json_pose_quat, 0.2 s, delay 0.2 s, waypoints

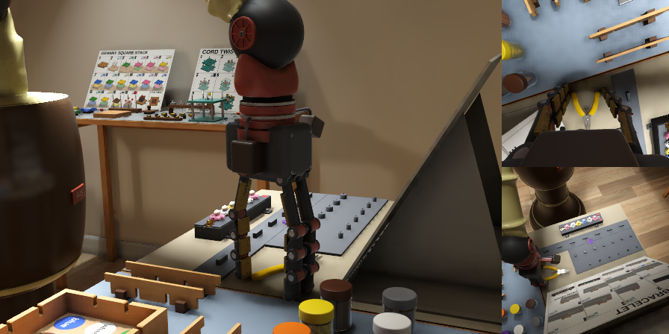R 594 -401 19, 0 0 -100, -82 58 0, 70. Camera 636 -1063 287, -9 97 -21, 100 9 -2
{"arm": {"position": [0.594, -0.401, 0.019], "rotation": [0.001, 0.459, -0.889, -0.002], "gripper": 0.070}}

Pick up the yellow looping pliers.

{"arm": {"position": [0.594, -0.401, 0.018], "rotation": [0.000, 0.453, -0.892, -0.001], "gripper": 0.057}}
